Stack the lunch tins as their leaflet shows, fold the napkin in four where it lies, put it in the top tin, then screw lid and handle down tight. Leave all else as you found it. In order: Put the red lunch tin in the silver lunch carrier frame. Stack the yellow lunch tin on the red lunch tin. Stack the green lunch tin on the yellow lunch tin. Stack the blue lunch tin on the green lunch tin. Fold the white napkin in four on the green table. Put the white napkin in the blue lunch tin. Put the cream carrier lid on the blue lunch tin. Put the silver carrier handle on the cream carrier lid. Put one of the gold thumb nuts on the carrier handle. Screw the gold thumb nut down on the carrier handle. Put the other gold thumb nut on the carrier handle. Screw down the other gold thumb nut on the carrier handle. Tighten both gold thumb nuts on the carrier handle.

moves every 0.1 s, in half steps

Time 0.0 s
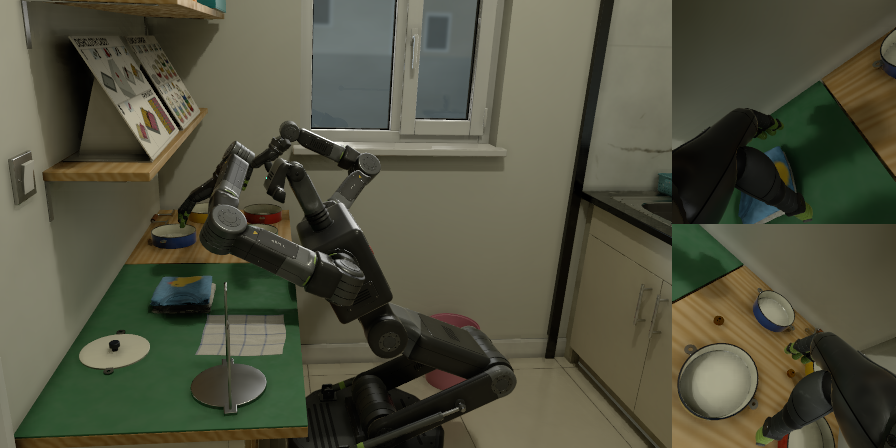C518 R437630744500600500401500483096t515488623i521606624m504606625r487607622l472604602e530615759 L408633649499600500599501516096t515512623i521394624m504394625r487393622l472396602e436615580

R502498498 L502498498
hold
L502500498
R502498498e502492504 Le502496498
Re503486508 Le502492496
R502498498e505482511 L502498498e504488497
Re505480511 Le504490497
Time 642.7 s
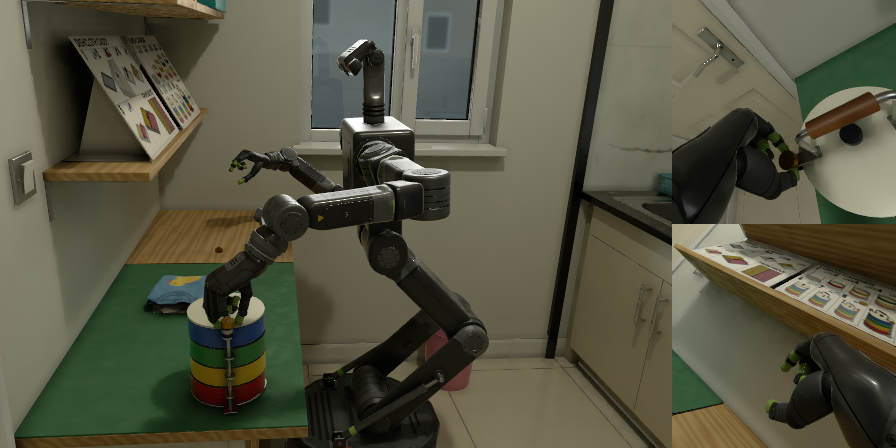C518 R419617730438557446457418462026t515518624i515575625m507543574r490540566l478539559e521649759 L455626485499600500593501537014t516473624i515433625m507456574r490458567l479461560e548574526

Lt498504500i501495500
Lt491501500i508499500
Lt485496500i514504500
Lt484492500i515507500
Lt490492500i509508500
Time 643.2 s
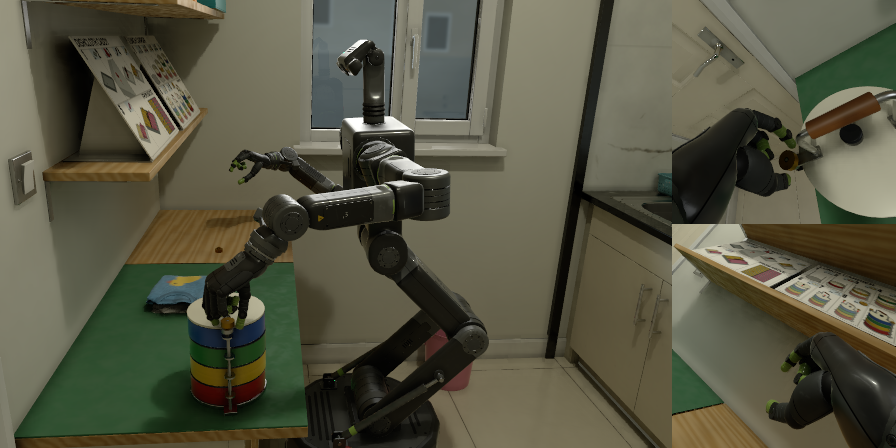C518 R419617730438557446457418462026t515518624i515575625m507543574r490540566l478539559e521649759 L455626485499600500593501537010t500471625i531435625m507456574r490458567l479461560e548574526

Lt500491500i501509499
Lt507489499i495511497
Lt509489499i493511497
Lt509494499i496506498
Li496506498
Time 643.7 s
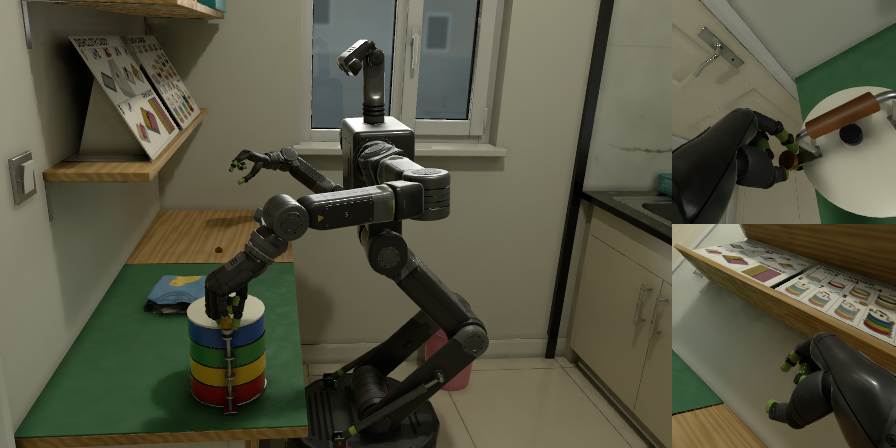C518 R419617730438557446457418462026t515518624i515575625m507543574r490540566l478539559e521649759 L455627485499600500593501537001t502464624i528442625m507456574r490458567l479461560e548574526

Lt509495499i496506498
Lt509495499i495505497
Lt510495498i495505497
Lt511494498i495506497
Li495506498
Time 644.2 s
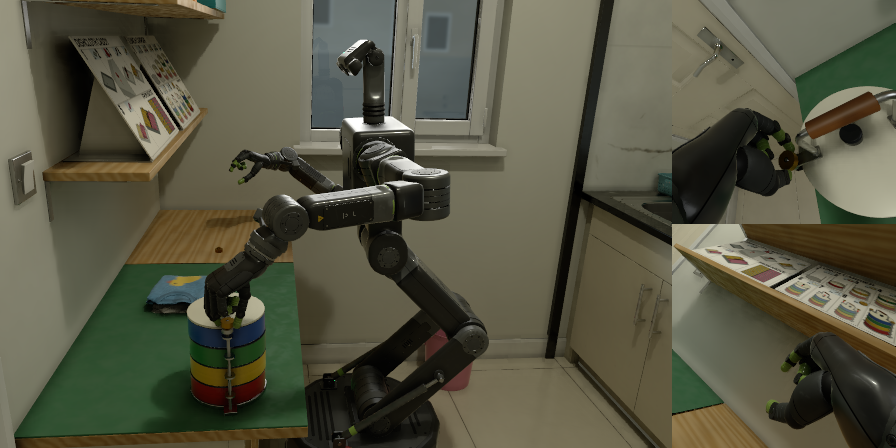C518 R419617730438557446457418462026t515518624i515575625m507543574r490540566l478539559e521649759 L455627485499600500593501537006t506468624i524439625m507456574r490458567l479461560e548574526

Lt510492498
hold
Lt501503500i499496500
Lt499505500i501493500
Lt498505500
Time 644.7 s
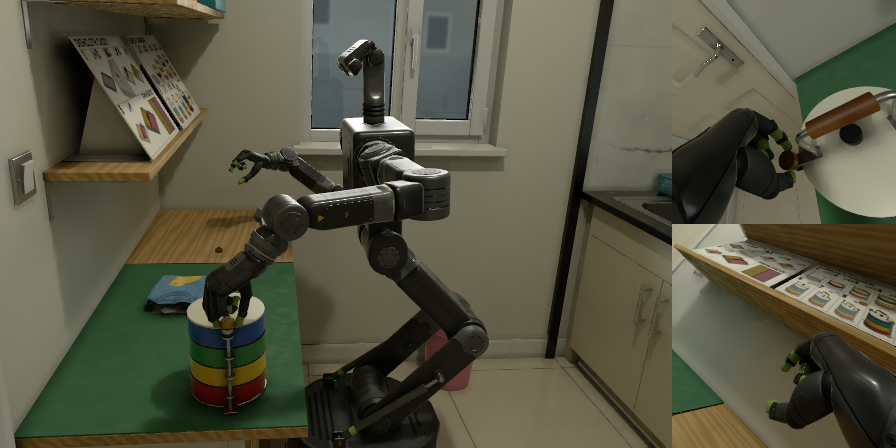C518 R419617730438557446457418462026t515518624i515575625m507543574r490540566l478539559e521649759 L455626485499600500593501537014t509473624i522432625m507456574r490458567l479461560e548574526

Lt495502500i505498500
Lt492498500i508503500
Lt490494500i509506500
Lt493493500i506506500
Lt499492499i501507499
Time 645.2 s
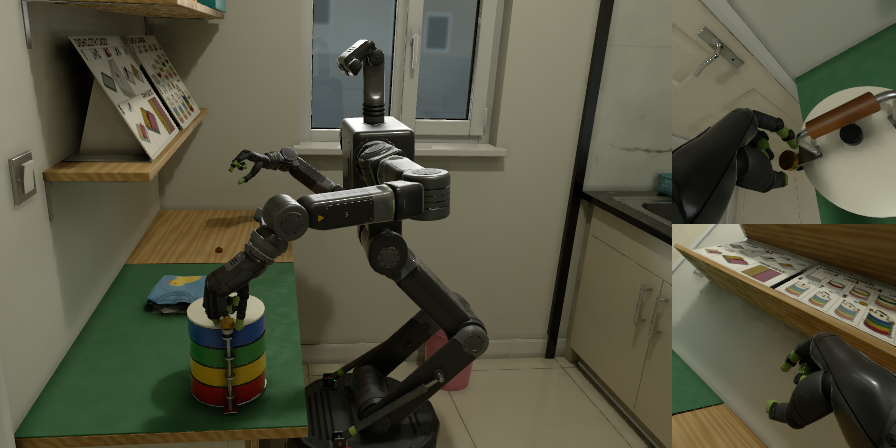C518 R419617730438557446457418462026t515518624i515575625m507543574r490540566l478539559e521649759 L455626485499600500593501537009t498470625i532436625m507456574r490458567l479461560e548574526

Lt506490499i496509498
Lt509489499i493511497
Lt509494500i495507498
hold
Lt508495500
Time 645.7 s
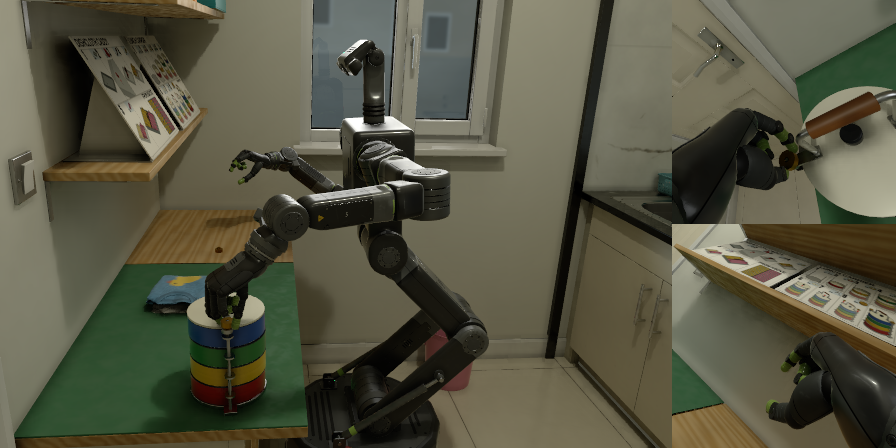C518 R419617730438557446457418462026t515518624i515575625m507543574r490540566l478539559e521649759 L455626485499600500593501537000t502464624i528442624m507456574r490458567l479461560e548574526

Li497506498
Lt508495499
Li496506498
hold
Li496506498
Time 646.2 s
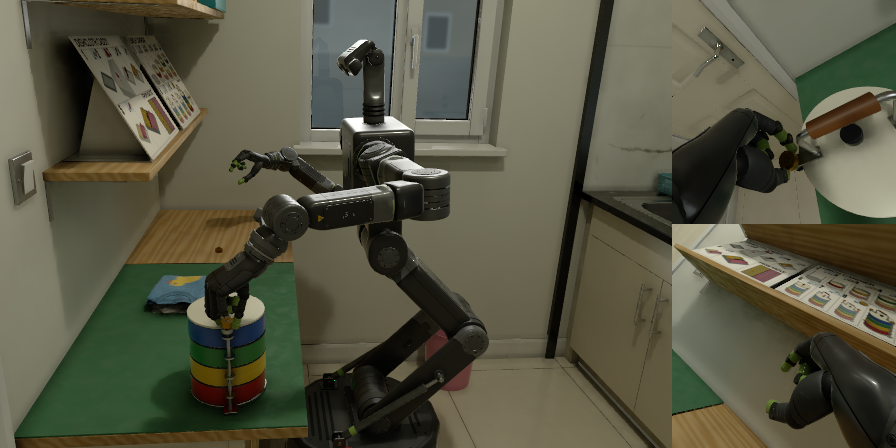C518 R419617730438557446457418462026t515518624i515575625m507543574r490540566l478539559e521649759 L455626485499600500593501537003t504466624i527441625m507456574r490458567l479461560e548574526

hold
Lt505492499
Lt501497500i500502499
Lt497503500i504496500
Lt497505500i504495500
Lt500506500i500493500
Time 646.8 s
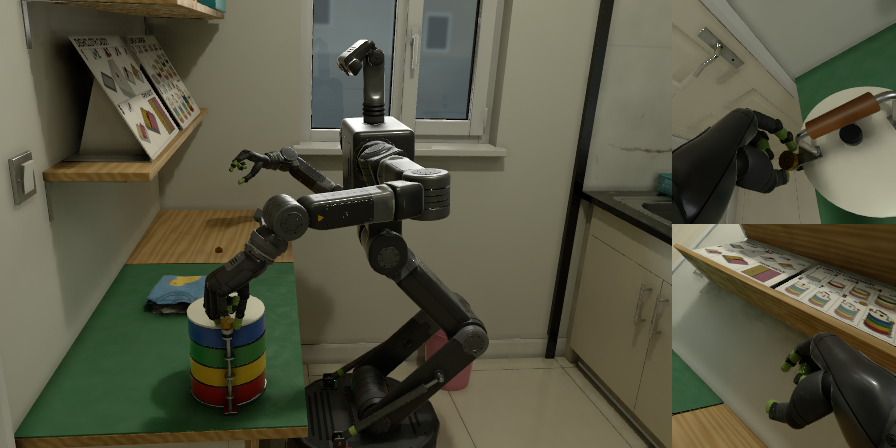C518 R419617730438557446457418462026t515518624i515575625m507543574r490540566l478539559e521649759 L455626485499600500593501537007t501468624i529437625m507456574r490458567l479461560e548574526

Lt507507500i494493500
Lt512506500i489494500
Lt512504500i489497500
Lt498499500i500501500
Lt502501500i497500501m500501500r500501499
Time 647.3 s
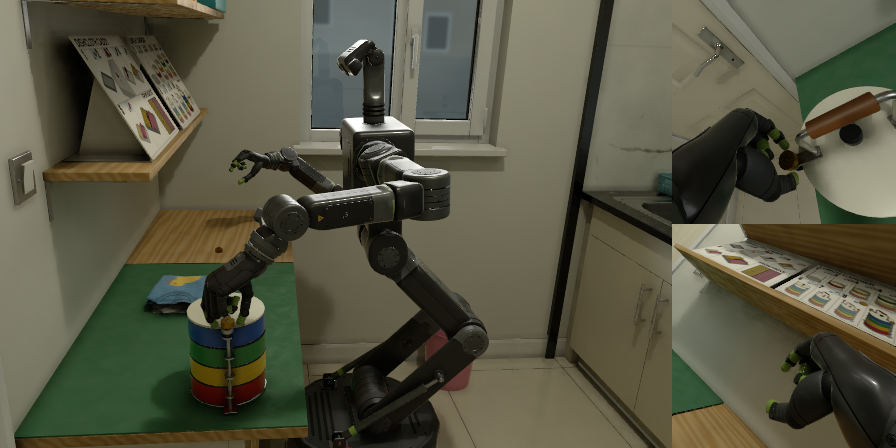C518 R419617730438557446457418462026t515518624i515575625m507543574r490540566l478539559e521649759 L455627485499600500593501537018t512475625i518430625m507456574r490458567l479461560e548574526

Lt503501500i497500501
Lt505504500i496497500
L500488502t502506500i498495500
L500474502
L498446500500502500500
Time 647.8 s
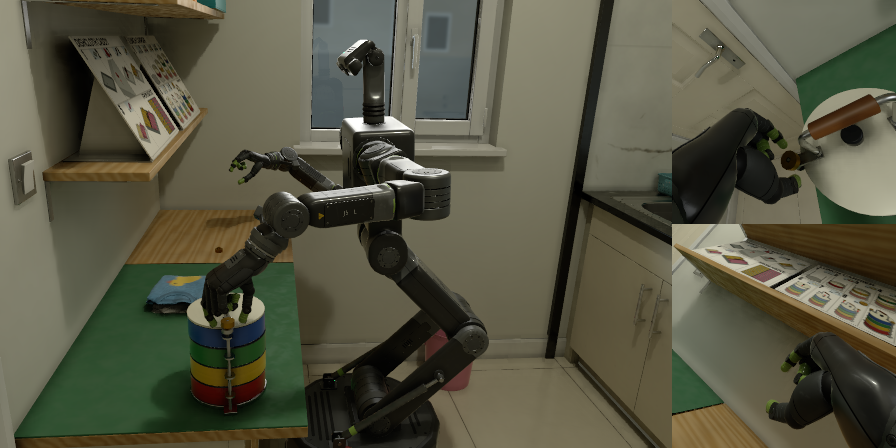C518 R419617730438557446457418462026t515518624i515575625m507543574r490540566l478539559e521649759 L455624485499600500593501537024t515480625i515425626m507457574r490459566l479461560e548574526

L498422498500504498500
L500404502500506500500
L499400508500506500500
L497400528500508500500
L490410549500510498500
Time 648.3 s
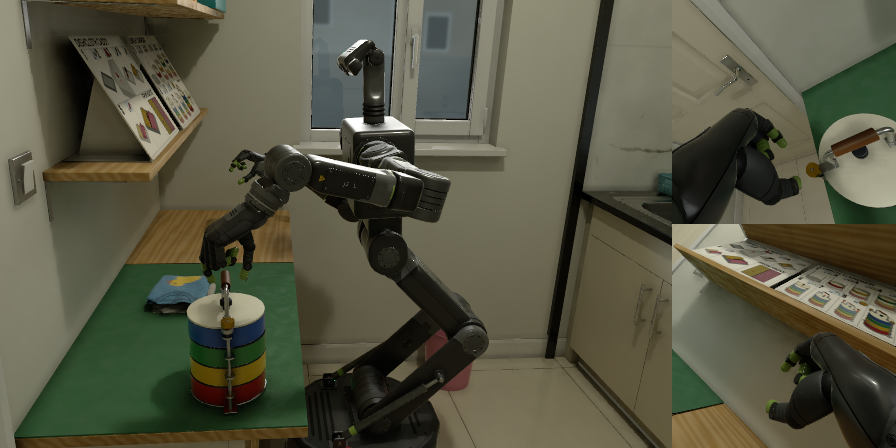C518 R419617730438557446457418462026t515518624i515575625m507543574r490540566l478539559e521649759 L455601487498600500595501532026t515481625i515425626m507457574r490459566l479461560e545574526

L485438577500514498500
L478464598500516500500
L477484610500520500500
L477492610500522498500
L479496610500522498500
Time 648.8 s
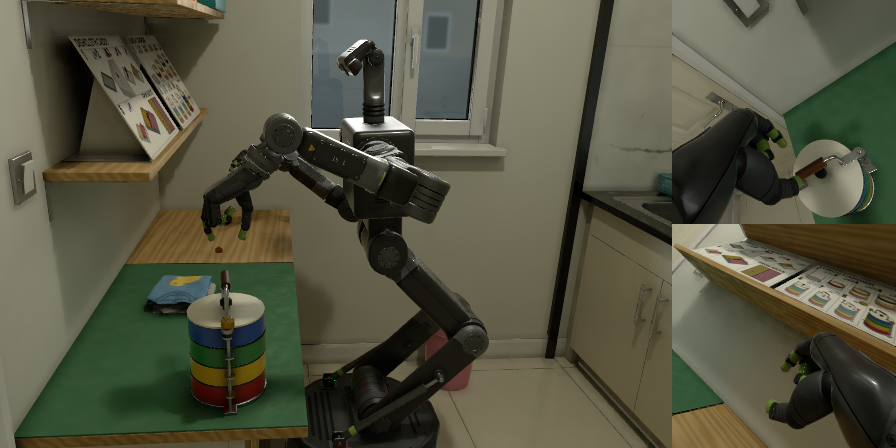C518 R419617730438557446457418462026t515518624i515575625m507543574r490540566l478539559e521649759 L451592508499600500598501519026t515481625i515425626m507457574r490459566l479461560e545574525

L479498610502522500500
L481502610502522500500
L483508611502522500500
L481512608500522500500
L479510608500520500500
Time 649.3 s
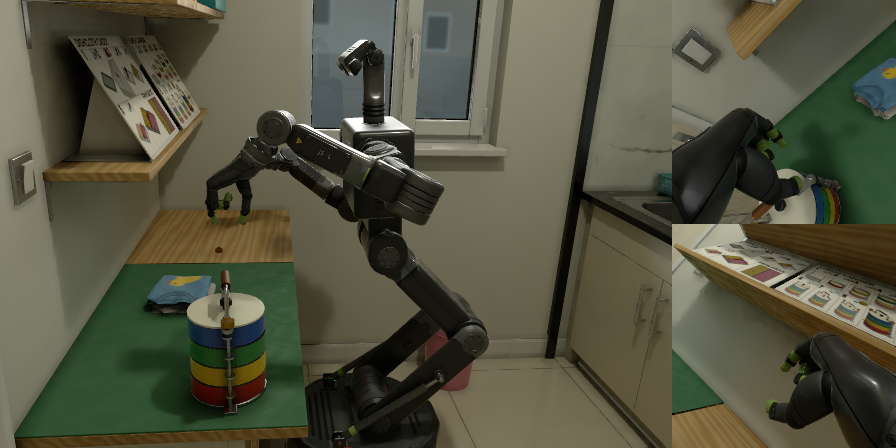C518 R419617730438557446457418462026t515518624i515575625m507543574r490540566l478539559e521649759 L446594539499600500600501498026t515481625i515425626m507457574r490459566l479461560e541575525

L477512610500518500500
L477516606502518500500
L475522604502518498500e444512497
L474526600502516498500
L474524602500516500500
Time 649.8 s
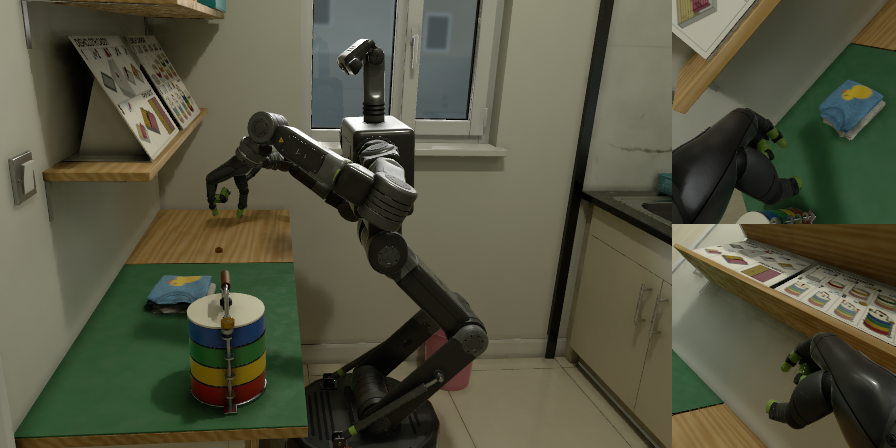C518 R419616730438557446457418462026t515518624i515575625m507543574r490540566l478539559e522649759 L441598566500600500598501482026t515481625i515425626m507457574r490459566l479461560e527579524

L476524602500516500500e429514507
L473524604500516500500
L473526604500514500500
L473530604500514500500
L473528604502514500500
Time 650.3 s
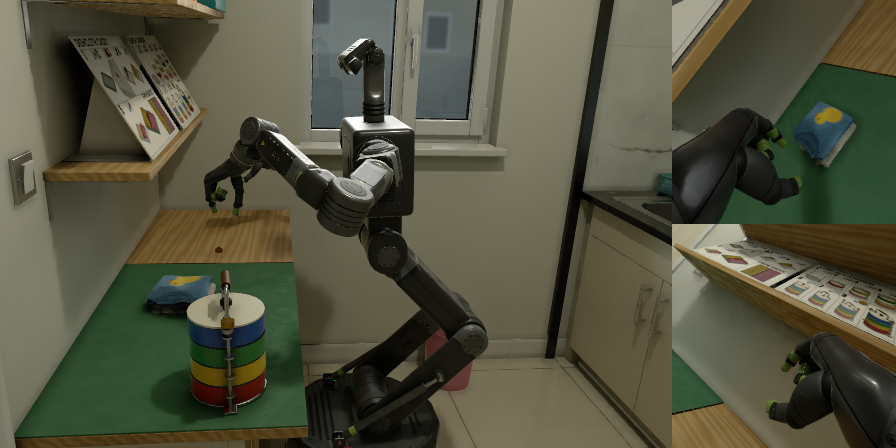C518 R419617730438557446457418462026t515518624i515575625m507543574r490540566l478539559e522649759 L435605590500600500596500470026t515481625i515425626m507457574r490459566l479461560e505584529

L473528606502514500500e411516538
L473528606500512500500
L477528604500512502500
L480528600500512502500
L480530600500514500500
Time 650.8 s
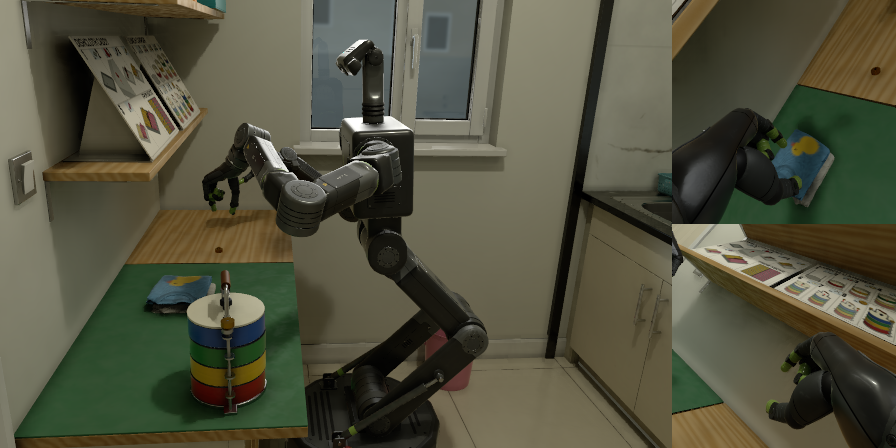C518 R419617731438557446457418462026t515518624i515575625m507543574r490540566l478539559e521649759 L428613620499600500591500458026t515481625i515425626m507457574r490459566l479461560e483588541

L476530598500514500500
L474530598502512500500
L476532598502512502500e441516569
L478534600502512502500
L478534600500512502500
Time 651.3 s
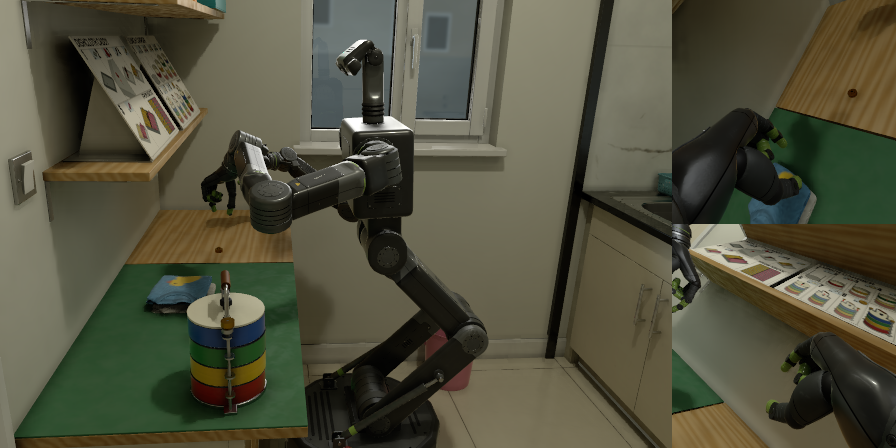C518 R419617731438557446457418462026t515518624i515575625m507543574r490540566l478539559e521649759 L422621643500600500586500449026t515481625i515425626m507457574r490459566l479461560e466593560

L478534598500512500500
L478534600502512500500
L478532598502512502500
L478532596502512502500e470510583
L479534594500510502500
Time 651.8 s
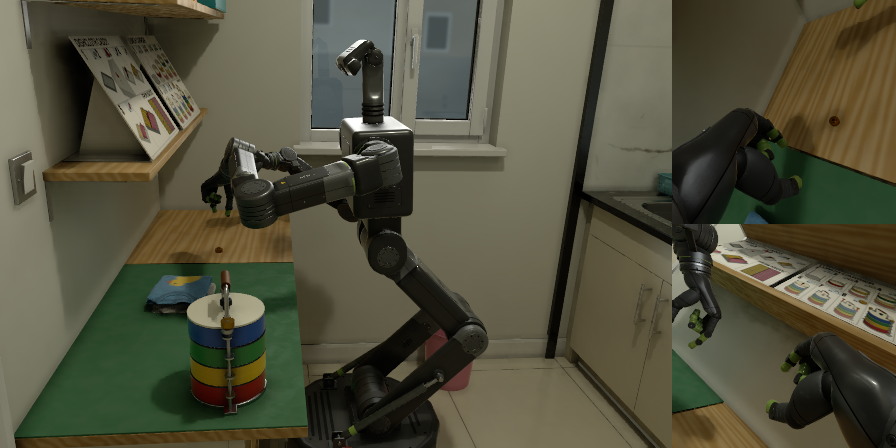C518 R419617731439557446457418462026t515518624i515575625m507543574r490540566l478539559e521649759 L416631672500600500579500439026t515481625i515425626m507457574r490459566l479461560e456598582

L475536590500510502500
L475540592502510500500
L477544588502508500500
L480556582502508502500e496508580
L483570571502506502500e500502570
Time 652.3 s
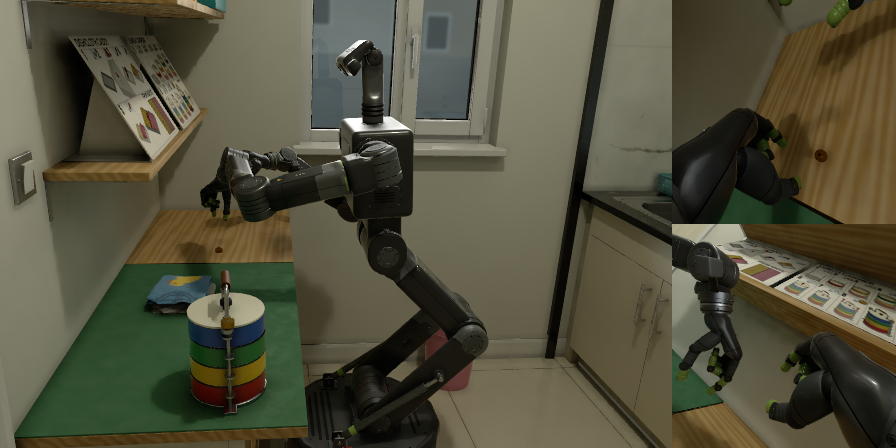C518 R419617731438557446457418462026t515518624i515575625m507543574r490540566l478539559e521649759 L410643696500600500574500433026t515482625i515425626m507457574r490459566l479461560e453601604

L487578543502504502500
L494582517
L496568500
L498546498
L498522498
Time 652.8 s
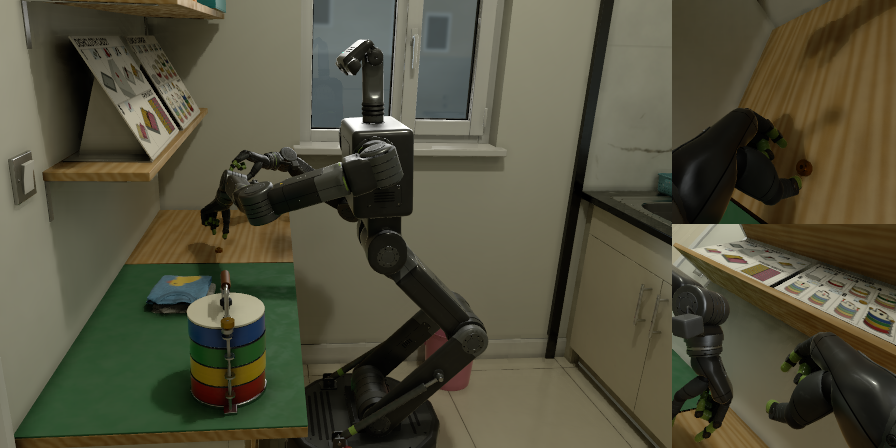C518 R419617731439557446457418462026t515518624i515575625m507543574r490540566l478539559e521649759 L408660702500600500573500431026t515482625i515425626m507457574r490459566l479461560e455607611

hold
hold
hold
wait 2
L502498496
L503498494
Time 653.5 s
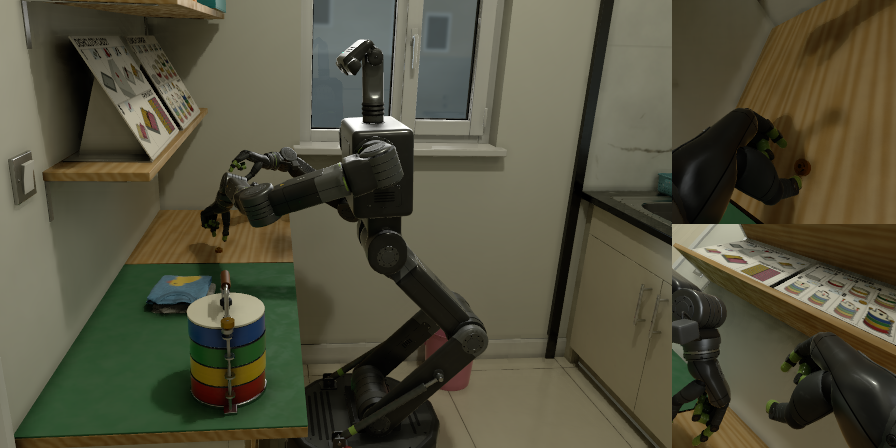C518 R419617731439557446457418462026t515518624i515575625m507543574r490540566l478539559e521649759 L408662702499600501573501431026t515482625i515425626m507457574r490459566l479461560e455608611

hold
hold
hold
L502502498
L500510498500498500500
L496520498500496500500
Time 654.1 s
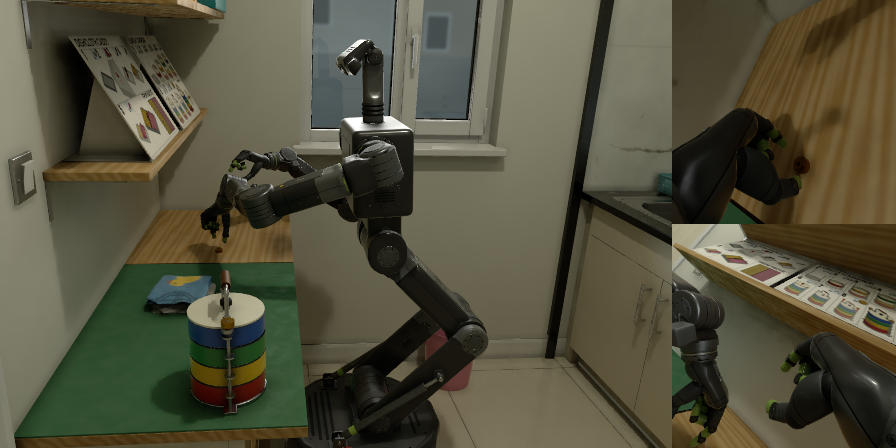C518 R419617731439557446457418462026t515518624i515575625m507543574r490540566l478539559e521649759 L408663701499600500573501432026t515482625i515425626m507457574r490459566l479461560e455609611

L494526499500496500500
L496528500500496500500e503508508
L500528500
L500522498
L502514498502500500500
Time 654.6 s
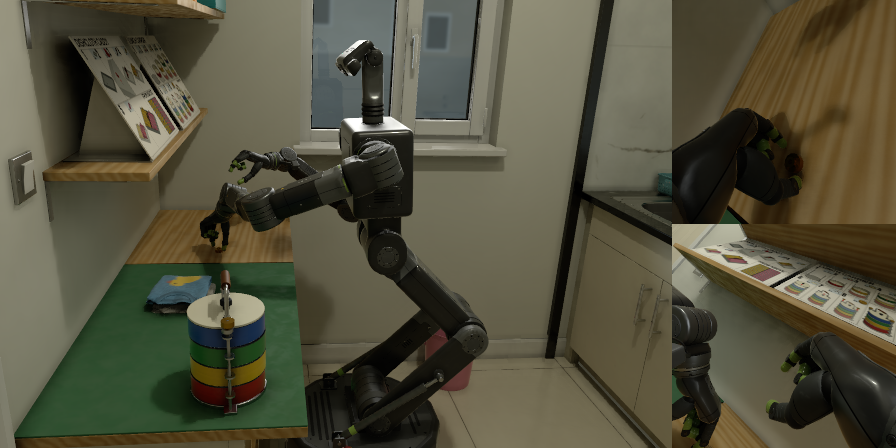C518 R419617731439557446457418462026t515518624i515575625m507543574r490540566l478539559e521649759 L407670702500600500575500434026t515482625i515425626m507457574r490459566l479461560e456611613

hold
hold
L500498498
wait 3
L500502498
L500506498
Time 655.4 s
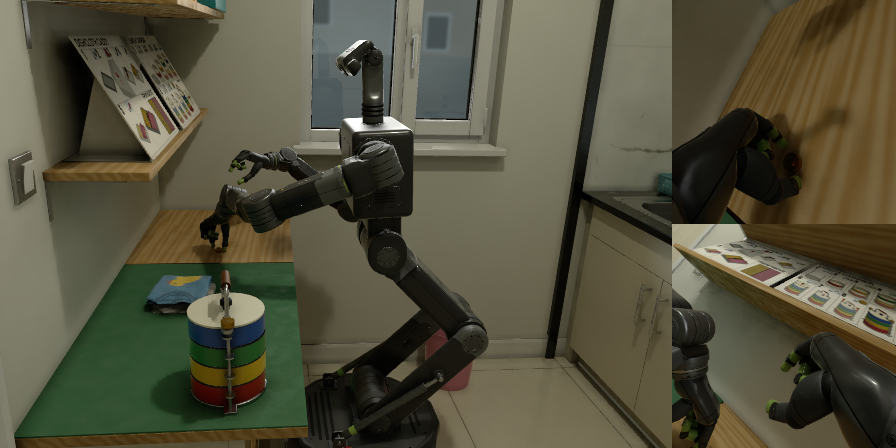C518 R419617731438557446457418462026t515518624i515575625m507543574r490540566l478539559e521649759 L407671701500600501575501434026t515482625i515425626m507457574r490459566l479461560e457612613

L502506498
L502504498
L502502498
L500502498
L500502498
hold
L500498498
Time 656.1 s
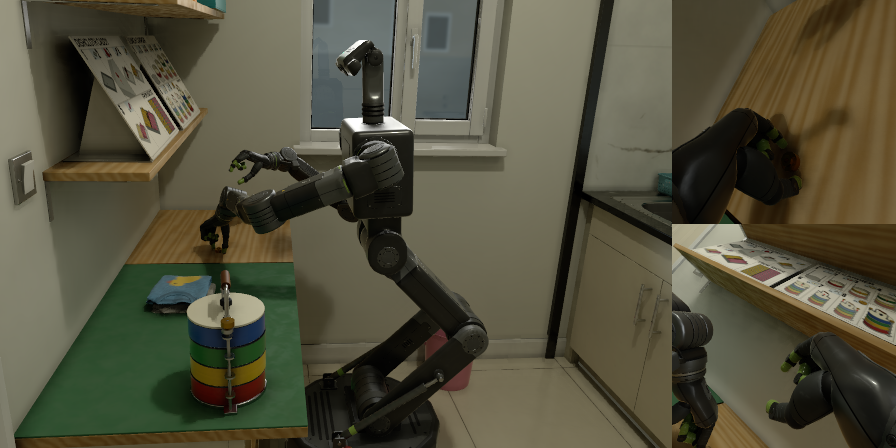C518 R419617731438557446457418462026t515518624i515575625m507543574r490540566l478539559e521649759 L407672701499600501575501434026t515482625i515425626m507457574r490459566l479461560e457613613

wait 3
Li500500499
hold
Lt501497500i500501500
Lt500494500i500504501
hold
Lt500495500i500505500
Lt500496500i500507500
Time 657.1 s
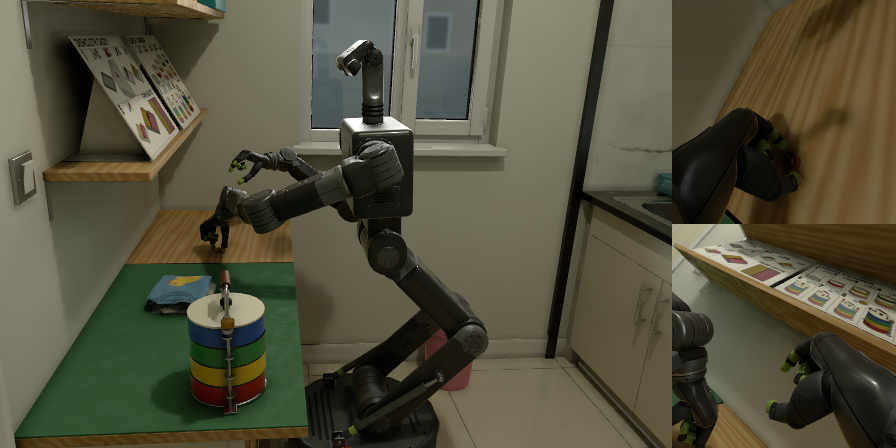C518 R419617731438557446457418462026t515518624i515575625m507543574r490540566l478539559e521649759 L407672701500600501575501434018t515476625i515428626m507457574r490459566l479461560e457613613

Lt500496500i500507500
Lt500495500i500507500
Lt500495500i500508500
Lt500499499i500504499
Lt500495498i501508497m500500499r500500499l500500499
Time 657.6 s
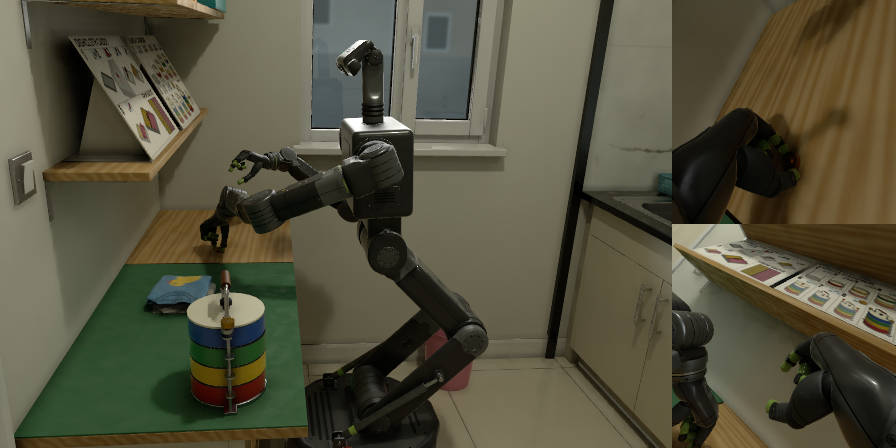C518 R419617731438557446457418462026t515518624i515575625m507543574r490540566l478539559e521649759 L407672702499600501575501434012t515473625i515435627m507457574r490459566l479461560e457613613

L500500496t501490497i502511496m500500497r500500497l500500497
Lt501491498i501508498l501500497
Lt501494499i501504499m500500497r500500497
Lm500500497r500500497l500500498
Lm500500497
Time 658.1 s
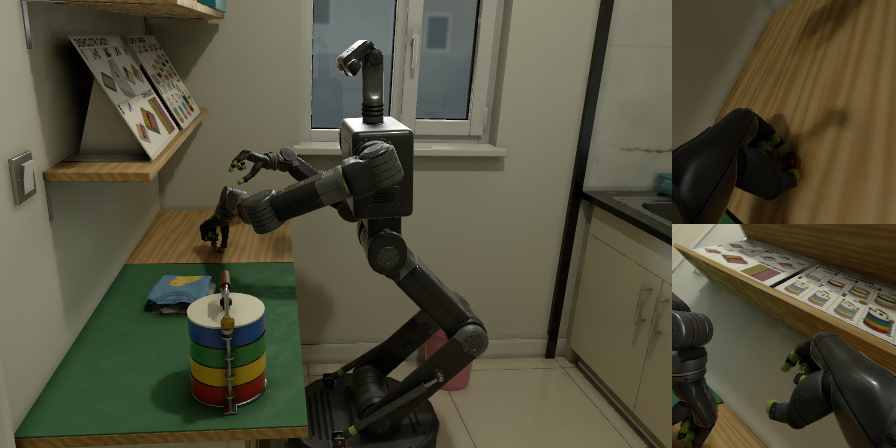C518 R419617731438557446457418462026t515518624i515575625m507543574r490540566l478539559e521649759 L407672701500600501575501434012t515473624i515436625m507456570r490459563l479461557e457613613

Lr500499498l500499498
hold
hold
L502494500
L502490500
L500484500
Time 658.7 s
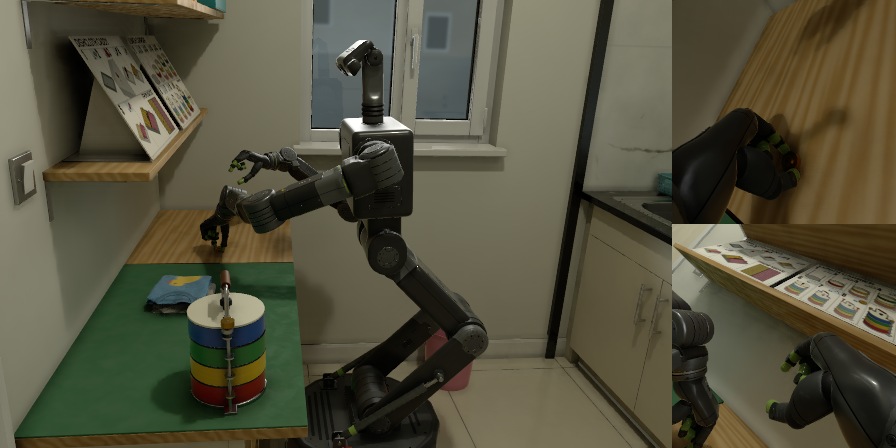C518 R419617731439557446457418462026t515518624i515575625m507543574r490540566l478539559e521649759 L407672701500600501575501434011t515473624i516436625m507457568r490458560l479460554e457612613

L500480498
L500476498
L500474498
L500482498
hold
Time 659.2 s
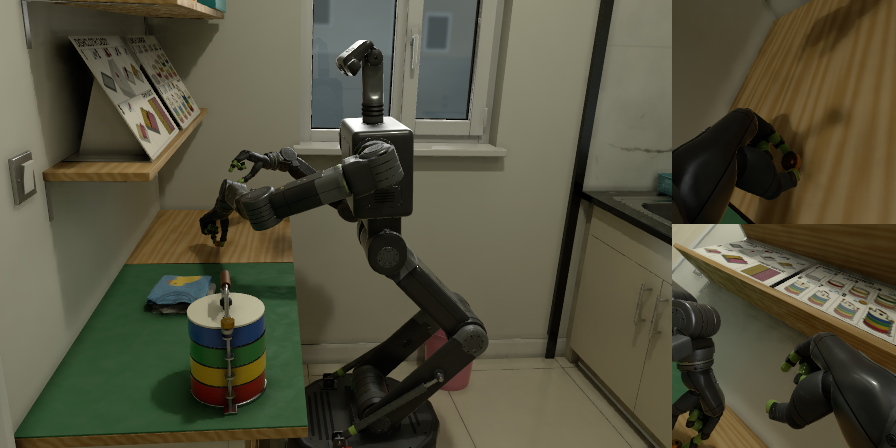C518 R419617731439557446457418462026t515518624i515575625m507543574r490540566l478539559e521649759 L407667701500600501575501434011t515473624i516436625m507457568r490458560l479460554e456610612

hold
L502494498
L502492498
L500488498
L500488500
L502484500
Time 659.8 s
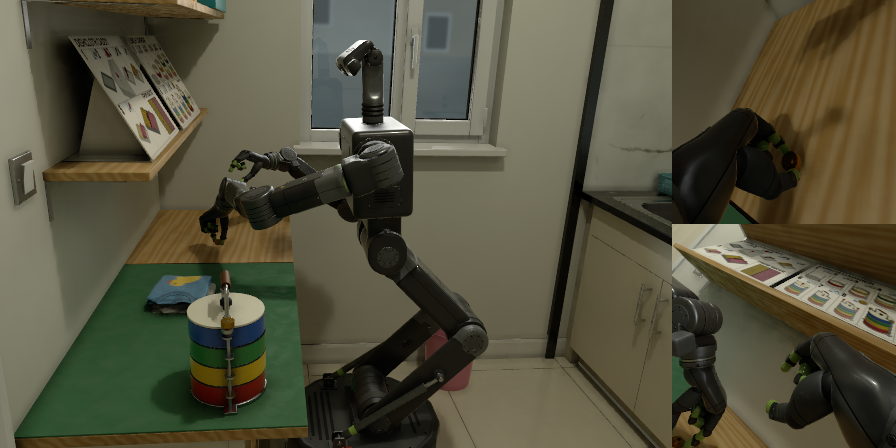C518 R419617731439557446457418462026t515518624i515575625m507543574r490540566l478539559e521649759 L407665701500600501575501434011t515473624i516436625m507457568r490458560l479460554e456610612

L504484500
L502482498
L500484498
hold
hold
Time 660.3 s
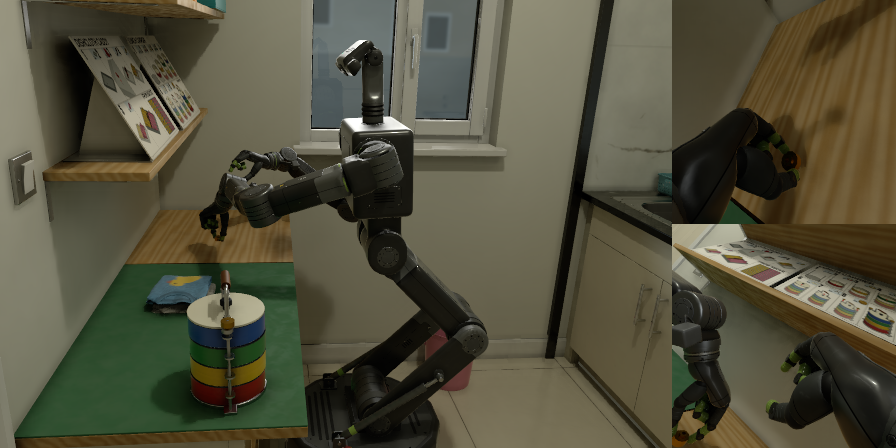C518 R419617731439557446457418462026t515518624i515575625m507543574r490540566l478539559e521649759 L407662702500600501575501434011t515473624i516436625m507457568r490458560l479460554e455608611

hold
R500496496500498500500 L502490496
R501496492 L503480494500498500500
R503494488500494500500 L503466492
R506494483500492500500 L503454488500496500500
R504492480500490500500 L506444481502494500500e489466476
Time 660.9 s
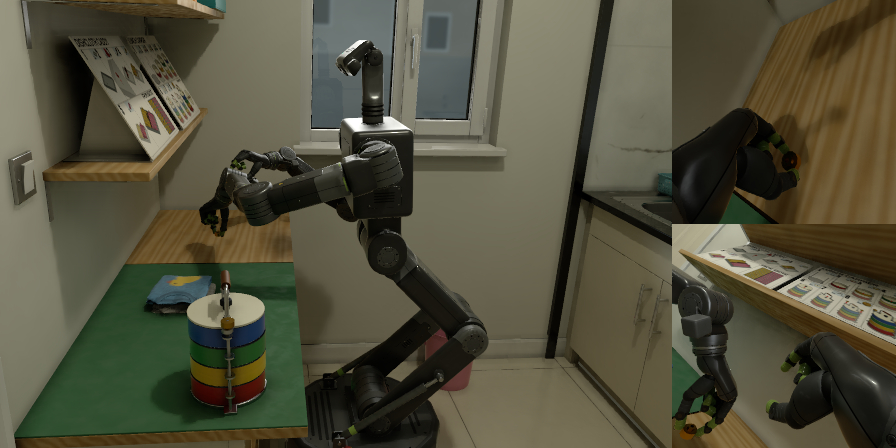C518 R419616729441557443458418461026t515518624i515575625m507543574r490540566l478539559e520649760 L407656700499600501576501435011t515473624i516436625m507457568r490458560l479460554e454606609

R503492478500488500500 L513442473504494498500
R503492476502488500500 L514446465510494497500e494472453
R505494474502488500500 L511452461515494494500i500505499
R505490472500488502500 L513454455517492494500t500493499i500506499m500499499r500500499
R507490473500488500500 L518460450519492492500t500494499i500505499l500500499
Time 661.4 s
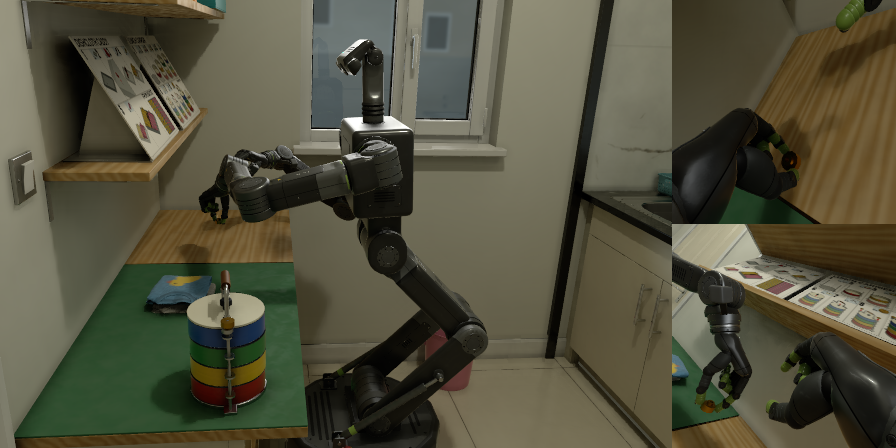C518 R420615723447557438463418456026t515518624i515575625m507543574r490540566l478539559e517648761 L410643692502599510580505440011t515472624i515435626m507456568r490458560l479460554e453601597

R508490471500488500500 L520464448521494492500
R508490471500490500500 L519466446523494493500i501507498
R506490470500490500500 L519468446523494493500i501506499
R506490470500490500500 L520472448523494491500
R508490469500492500500 L520472450523494493500
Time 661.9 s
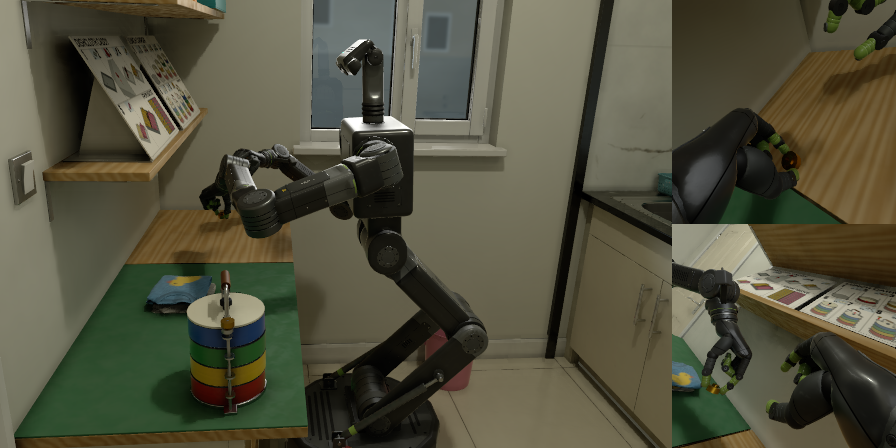C518 R421613715453557433467418453026t515518624i515575625m507543574r490540566l478539559e513648761 L415635680507595530584511446012t515472624i515435626m507456567r490459559l479460554e459604578

R508490469500492500500 L520474452523494493500
R508490471500492500500 L516476454523494493500
R508490471500492500500 L513480457523496491500l500500501e533508448
R508492471500492500500 L513482459523496491500
R506492468500492502500 L515484461523496491500
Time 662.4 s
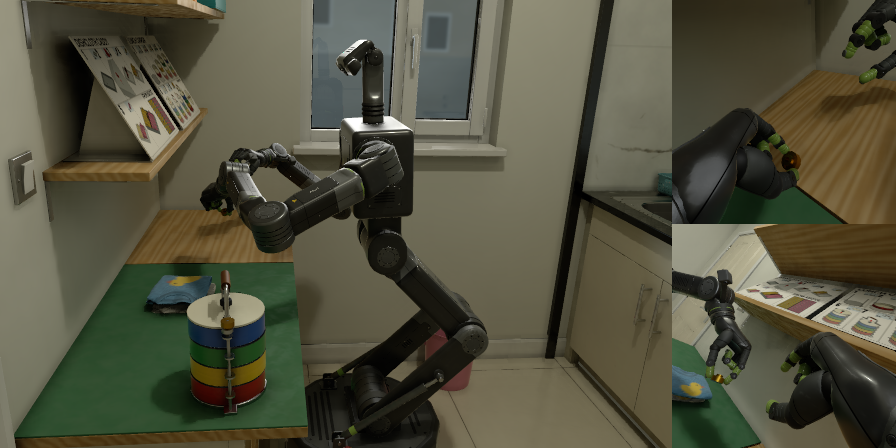C518 R423611708458557430470418451026t515518624i515575625m507543574r490540566l478539559e510648761 L419629669512586549587515453012t515472624i515435626m507456567r490459559l478460554e468607563

R504492468500492502500 L513486463523496493500
R506492468500492500500 L512488467523496493500
R506494470500494500500 L508488469523496491500
R508494471500494500500 L508488469523498491500
R507494473500492500500 L506490470523498491500
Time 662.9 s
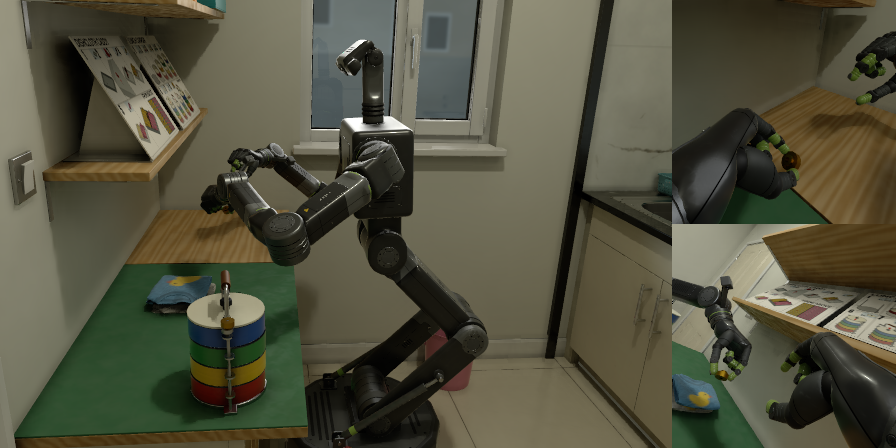C518 R424610701462557427474418449026t515518624i515575625m507543574r490540566l478539559e507648760 L421626662515575565590517459012t515472624i515435626m507456567r490459559l478460554e477611554

R507492473500492500500 L505490472523498491500
R506492470500494500500 L505492474523498491500
R504492470500494500500 L507492475523498491500
R504492470500492500500 L507494477523498491500
R506492470500492500500 L507494479523498491500
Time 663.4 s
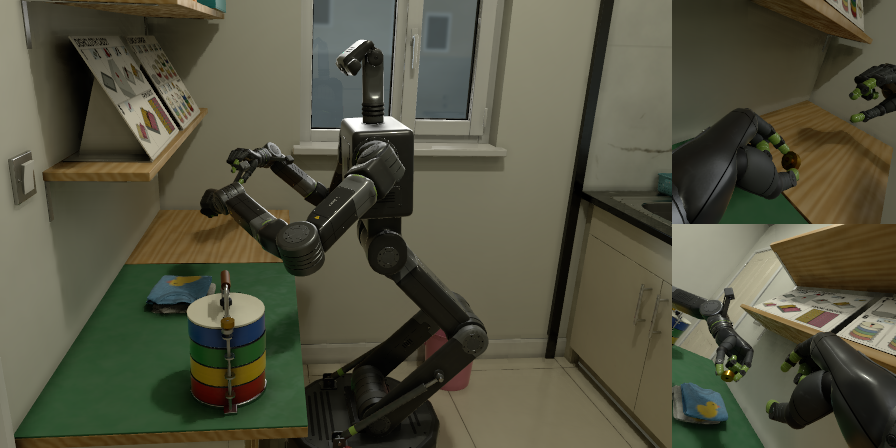C518 R426608692467557425477418448026t515518624i515575625m507543574r490540566l478539559e502647759 L423623655519557580592518465012t515472624i515435626m507456567r490459559l478460554e486615549

R506494470500494500500 L506494481523498491500
R506492470500494500500 L506494481523498491500
R507492473500494500500 L506496481523498493500
R507492473500494500500 L504496482523498493500
R507492473500494500500 L504494484523498491500
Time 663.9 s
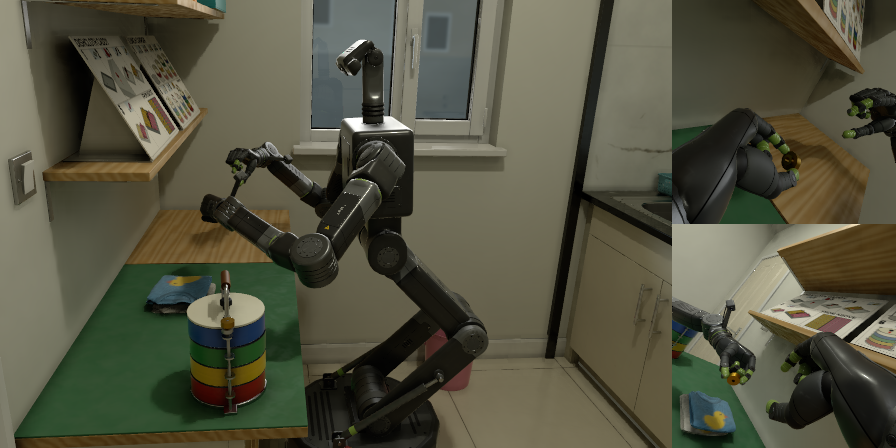C518 R427607685472557423480418446026t515518624i515575625m507543574r490540566l478539559e498647757 L424621651521538590594517471012t515472624i515435626m507456567r490459559l478460554e493621547

R507492473500492500500 L504494486523498491500
R507492473500492502500 L504496486523498491500
R505492472500494500500 L504496486523500491500
R505492472500494500500 L506496487523500491500
R505492472500494500500 L507498489523498491500
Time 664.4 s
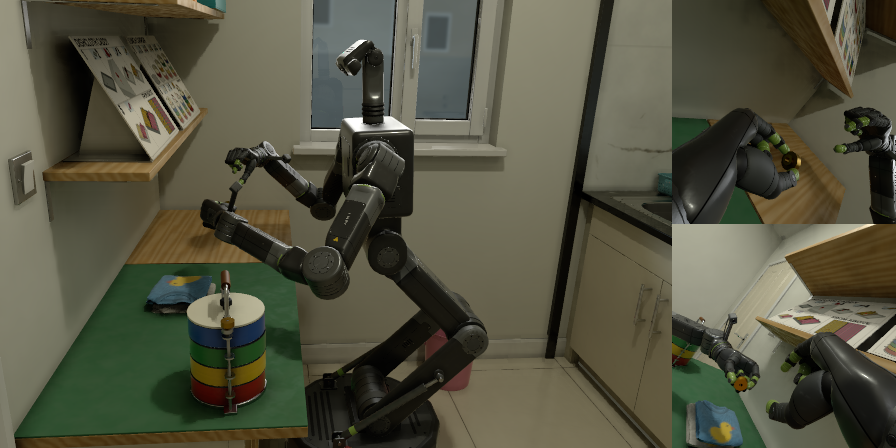C518 R429605678476557422484418445026t515518624i515575625m507543574r490540566l478539559e494647755 L425620647523516596596515475012t515472624i515435626m507456567r490459559l478460554e500630550

R505494472500494500500 L507498489523498491500e525530513
R505492472500494500500 L505496489523498491500
R508492471500494500500 L505498489523498491500
R506492470498494500500 L505498489523498491500
R507494473498494500500 L505498489523500491500
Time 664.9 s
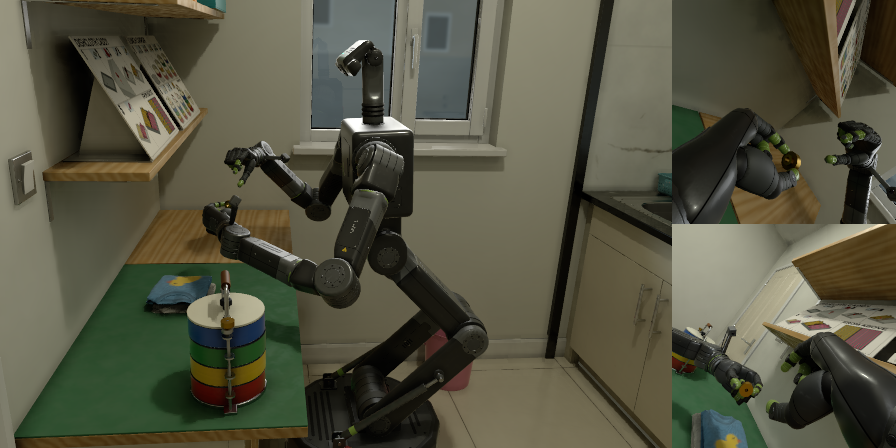C518 R430604671480558421486418444026t515518624i515575625m507543574r490540566l478539559e489647752 L426619644521497598597511479012t515472624i515435626m507456567r490459559l478460554e507638555

R505494472500494500500 L505496489523500493500
R505492472500494502500 L505498491523498493500
R506494470500494500500 L505498491523498491500
R506496470500494500500 L503498490523498491500
R506498468500494500500 L503498490523498491500
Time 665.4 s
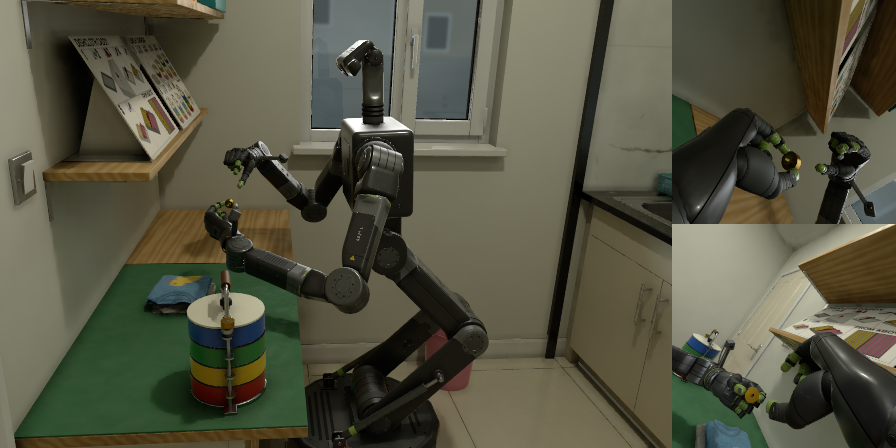C518 R431603663485557419490418444026t515518624i515575625m507543574r490540566l478539559e485647748 L427617641519473595598507483012t515472624i515435626m507456567r490459559l478460554e512645561

R504500470 L505498491523498491500
R501504472500496500500 L507498491523500491500e527530542
R501508474 L507498491523500491500
R499508474500498500500 L505500493523498491500e525530547
R497510477 L503498492521498492500e523526547
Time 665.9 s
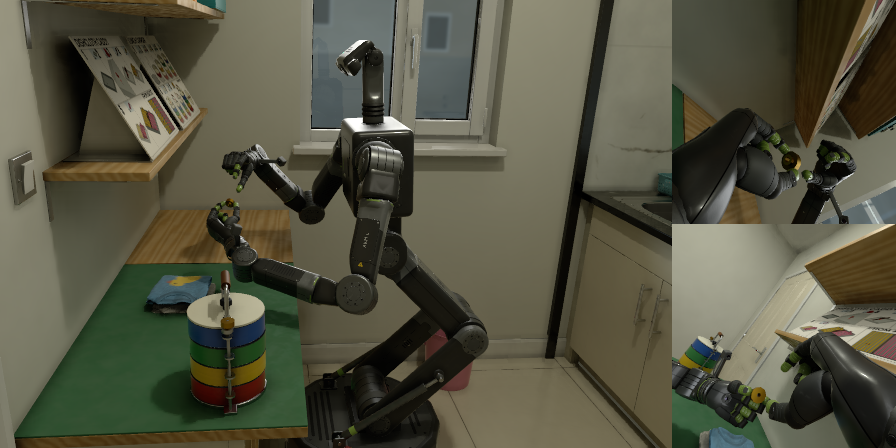C518 R432604655488557419492418443026t515518624i515575625m507543574r490540566l478539559e482647743 L428617638514453587599502485012t515472624i515435626m507456567r490459559l478460554e519652571

R496512479 L503498494519498492500e521524547
R500508486 L504496497515498494500
R501506490 L504498498510500497500
L502496498
hold
